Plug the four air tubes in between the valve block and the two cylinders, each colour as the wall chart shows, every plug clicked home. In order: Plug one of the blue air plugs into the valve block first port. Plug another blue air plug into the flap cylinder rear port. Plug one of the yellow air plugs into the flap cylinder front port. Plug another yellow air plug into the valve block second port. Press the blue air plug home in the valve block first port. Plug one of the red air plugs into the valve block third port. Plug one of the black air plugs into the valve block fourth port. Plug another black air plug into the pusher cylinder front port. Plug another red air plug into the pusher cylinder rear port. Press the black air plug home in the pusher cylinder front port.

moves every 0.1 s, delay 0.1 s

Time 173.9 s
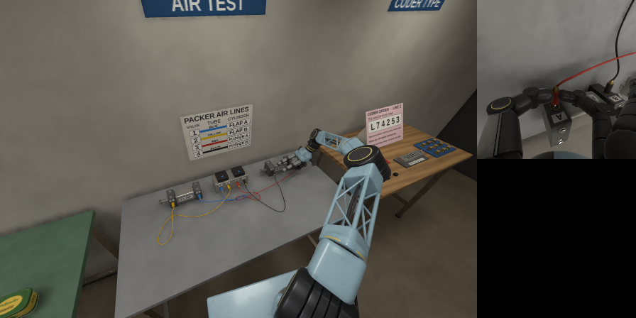C541 R591715481461592496414463464006t500483657i530626655m500512660r470626656e612610375

R499500503
R498499504
R498499504
hold
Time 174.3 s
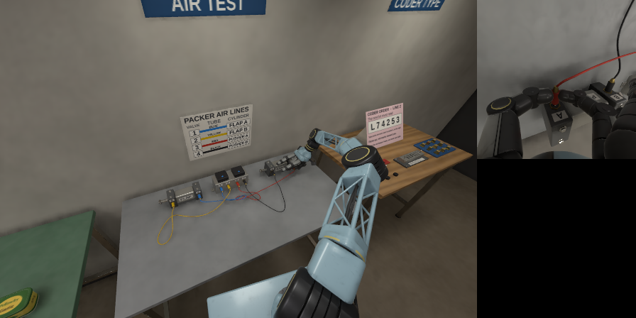C541 R591715482461592496414463464006t500483657i530626655m500512660r470626656e611611376

hold
R499499503
R498499504
R498499505
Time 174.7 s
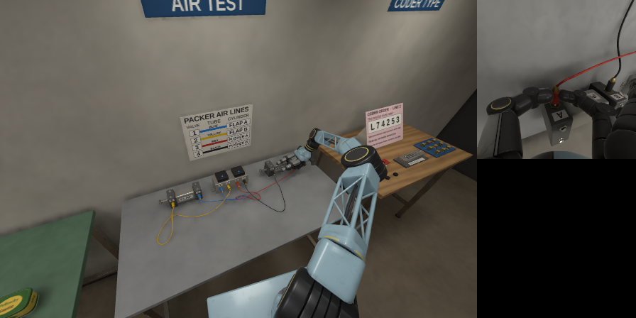C541 R591715482461592496414463464006t500483657i530626655m500512660r470626656e611611377

R498498505
R498498505
R497498506
R497498507
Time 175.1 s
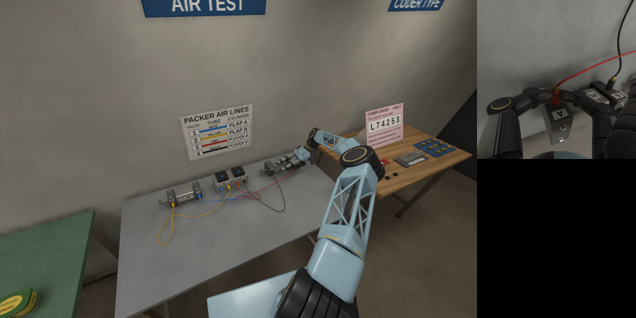C540 R590715483461592496414463464006t500483657i530626655m500512660r470626656e610612378

R497498507
R497499507
R497499507
hold
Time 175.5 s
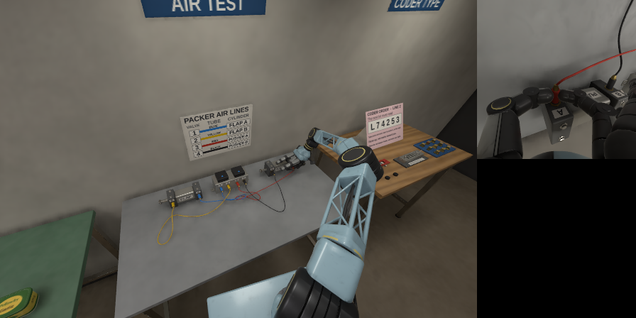C541 R590715484461592496414463464007t500483657i530626655m500512660r470626656e609612378

R497498506
hold
hold
hold
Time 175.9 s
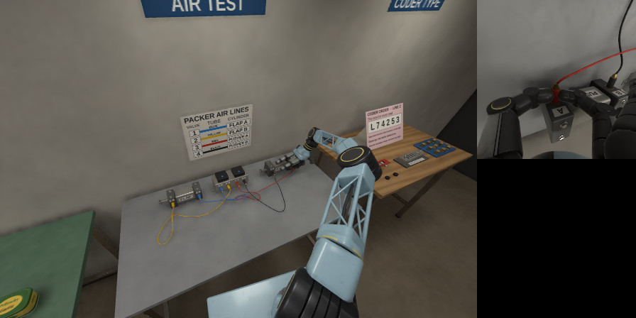C540 R590715485461592496414463464007t500483657i530626655m500512660r470626656e608613379

hold
R498499503
R499499501
R499499500
R500499499
hold
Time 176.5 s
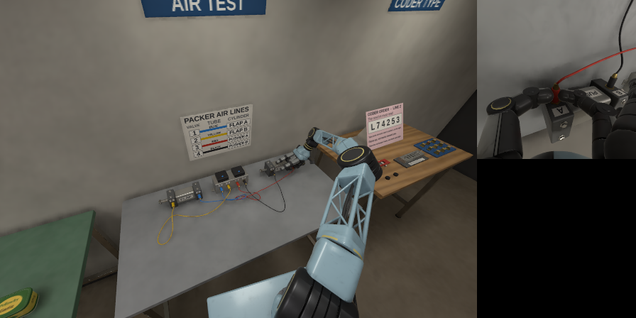C541 R590715484461592496414463464007t500483657i530626655m500512660r470626656e609613378

hold
Rt500507496m500488493
Rt500500499m500499500
Rt500499500m500501500
Rt500499500
Rt500499500m500501500
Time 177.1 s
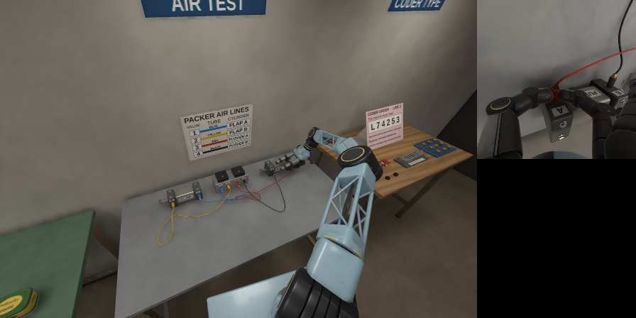C541 R590715484461592496414463464009t500481657i530626655m500514661r470626656e609612378

Rt500498500m500501500
Rt500495500m500505500
Rt500493500i500499501m500509499r500500501
Rt500495500m500507499
Rt500499501
Rm500501500
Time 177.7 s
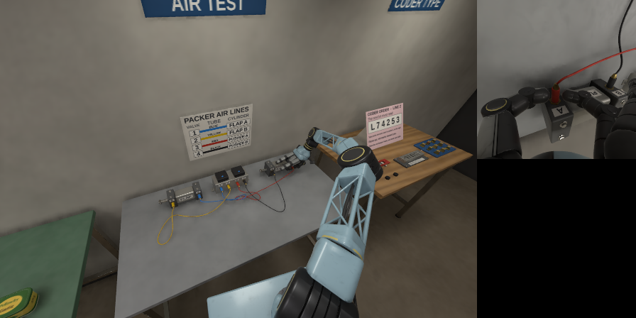C541 R590715484461592496414463464023t500476657i530625656m500521660r470626656e609612378

Ri500500501
hold
hold
hold
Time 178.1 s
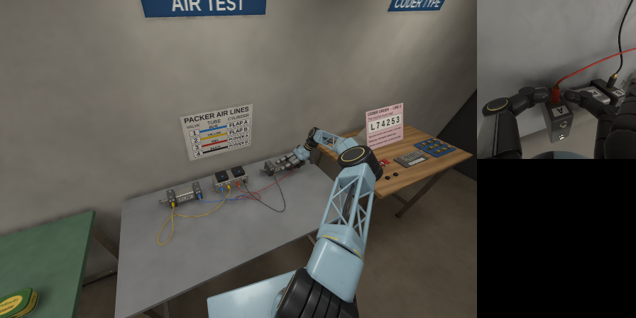C541 R590715484461592496414463464023t500476658i530626656m500522660r470624658e609612378

hold
R500500500499500501500
R500500499498499504500
R499502498496499507500
R499504498494500510500
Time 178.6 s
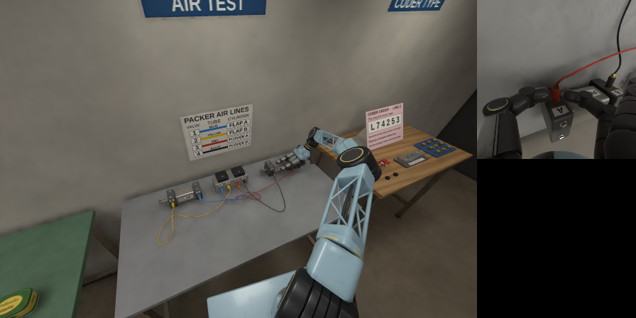C541 R590715484459591495416460464023t500476658i530625657m500522660r470624658e609614379

R499504498494500511500
R499504498495499510500
R500502498496499508500
R499502498496500506500
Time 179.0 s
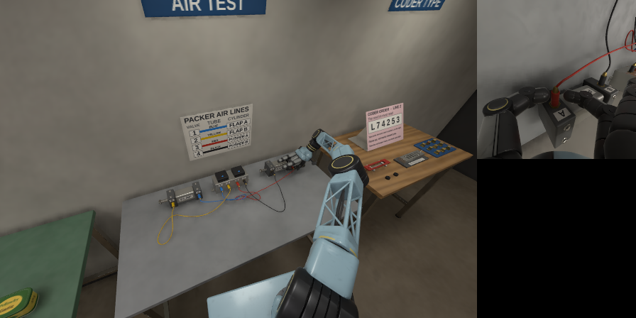C541 R589716483447584488423446467023t500476658i530625657m500522660r470624658e604627382

R499502498498500504500
R499501499
hold
hold
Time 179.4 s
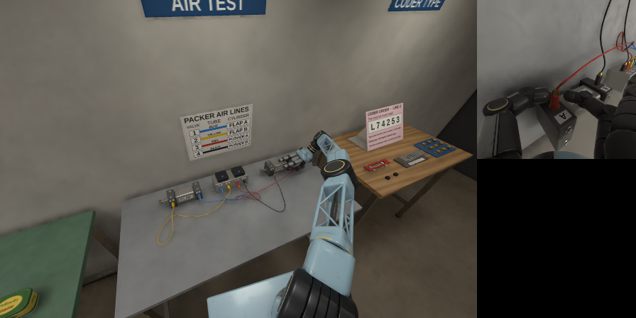C541 R589717482441580485426440469023t500476658i530625657m500522660r470624658e601634384

Rt500502499m500499500r500501499
Rt500505499m500495500
Rt500505500
Rt500504500m500495500
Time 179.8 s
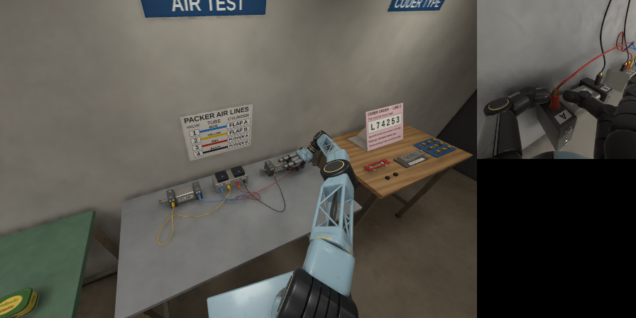C541 R589717483442580485426440469018t500479658i530625657m500520660r470623658e600634384

Rt500498500m500495500
hold
Rt500499499m500500501
Rt500506497i500498502m500493496r500499500
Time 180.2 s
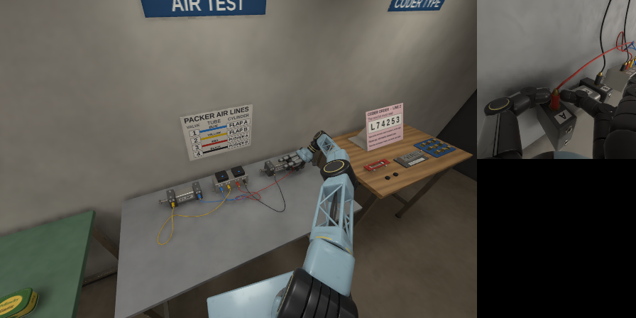C541 R589717483442580485426440469014t500478658i530625657m500515660r470623658e601634384

Rt500512495i500495505m500485491r500496503
Rt500515492i500492507m500479486r500493505
Rt500513493i500492507r500494505
Rt500513493i500492506m500479487r500496503
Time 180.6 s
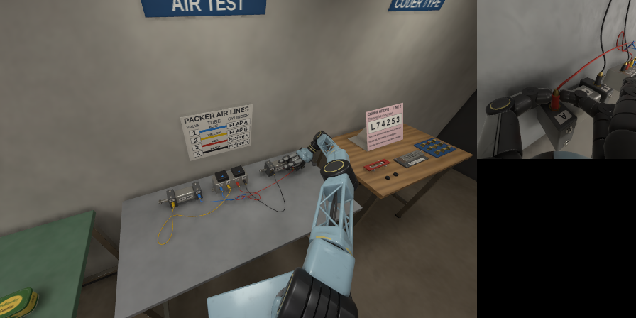C541 R589717483442580485426440469008t500482657i530619662m500513659r470613667e600634384

Ri500492506m500479488r500498501
Ri500493505r500498501
Ri500493504
Ri500497502
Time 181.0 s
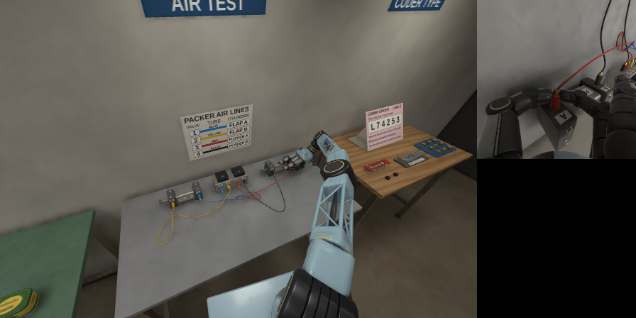C541 R589717483442580485426440469008t500482657i530609669m500513659r470605672e600634384

Rt500513493i500497502r500504498
Ri500495503
R500498500i500497501
hold
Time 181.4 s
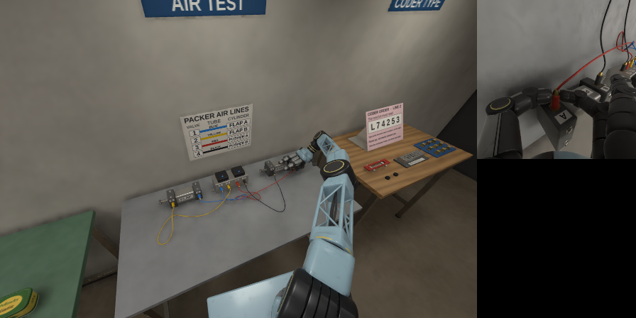C541 R589717483442580485426440469008t500482657i530604673m500513659r470607671e600634384

Ri500498501r500499501
Ri500494503r500498501
hold
hold
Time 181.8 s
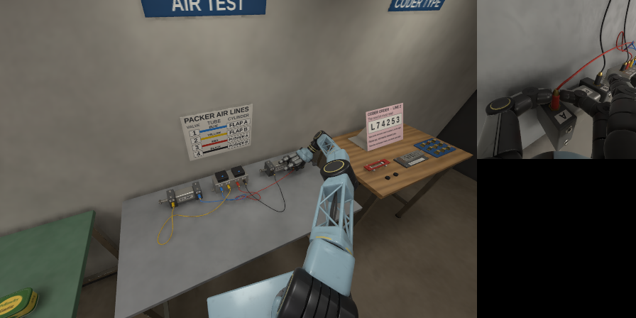C541 R589717483442580485426440469008t500482657i530600674m500513659r470606672e600634384

R499499501i500497501r500498501
R499499502i500497501r500497502
R498499503
R498499503
